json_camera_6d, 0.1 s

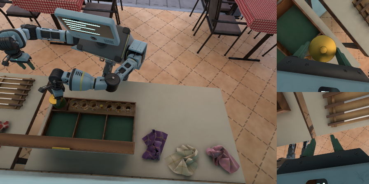R -750 -167 991, -6 50 87, -100 -7 -3, 50. L -545 45 960, -40 64 66, -53 -75 40, 83. Base. Camera 1022, 6 -50 -86
{"right": {"position": [-0.750, -0.167, 0.991], "rotation": [-0.052, 0.864, -0.500, -0.997, -0.075, -0.026], "gripper": 0.050}, "left": {"position": [-0.545, 0.045, 0.960], "rotation": [-0.746, 0.184, -0.640, -0.529, -0.748, 0.401], "gripper": 0.083}, "base": [0.000, 0.000, 0.000]}

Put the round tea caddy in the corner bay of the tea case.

{"right": {"position": [-0.750, -0.167, 0.991], "rotation": [-0.052, 0.864, -0.500, -0.997, -0.075, -0.026], "gripper": 0.050}, "left": {"position": [-0.546, 0.045, 0.965], "rotation": [-0.746, 0.184, -0.640, -0.529, -0.748, 0.401], "gripper": 0.077}, "base": [0.000, 0.000, 0.000]}
